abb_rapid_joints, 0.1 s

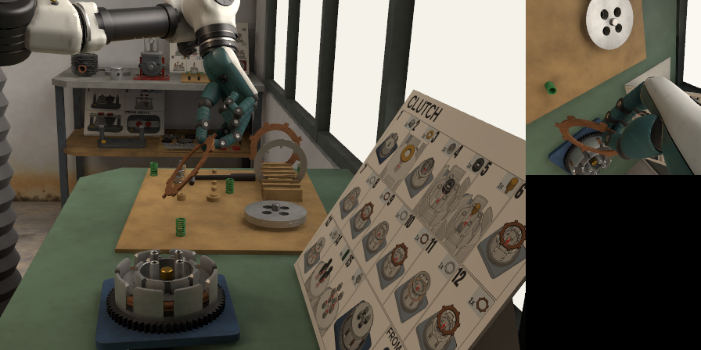R joints 3 60 94 33 -101 3, 299 -618 969, -68 -32 -66, 73 -33 -60, 0, tips 14 39 124, 22 52 126, 6 52 126, -10 43 56, -22 42 51. Torso joints 406. Base. Camera -173 -1388 1175, 58 77 -28, 81 -59 4
MoveAbsJ [2.7,60.0,94.0,33.0,-101.2,3.0], vmax, fine, tool0;
g_MoveTo 0.0;
Set_thumb [14.1,39.4,124.3];
Set_index [22.5,51.8,125.7];
Set_middle [5.9,52.3,125.6];
Set_ring [-10.0,43.4,55.7];
Set_little [-22.1,42.4,50.9];
Set_torso [406.4];
Set_base [0.0,0.0,0.0];

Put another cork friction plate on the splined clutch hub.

MoveAbsJ [-1.1,64.0,90.1,37.4,-98.8,-10.4], vmax, fine, tool0;
g_MoveTo 0.2;
Set_thumb [16.7,58.0,116.9];
Set_index [20.5,41.5,121.6];
Set_middle [5.2,43.2,120.8];
Set_ring [-10.1,43.6,55.6];
Set_little [-21.7,42.4,50.8];
Set_base [0.1,0.1,0.0];
